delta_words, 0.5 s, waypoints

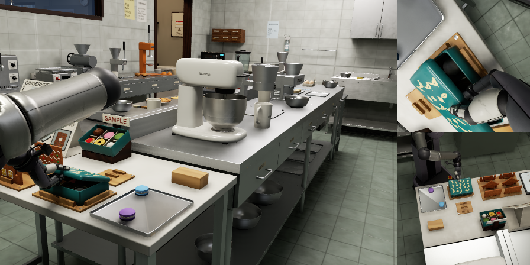R -364 364 915, 47 13 87, -5 99 -11, 0, tips 13 30 105, 17 41 105, 4 42 104, -11 42 102. Base. Camera 441, 1 25 97, 100 -4 0

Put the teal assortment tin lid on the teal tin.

R right 0 tipnear 9 tipleft 5t502517494i500494498m500500499r500500500 B500500500
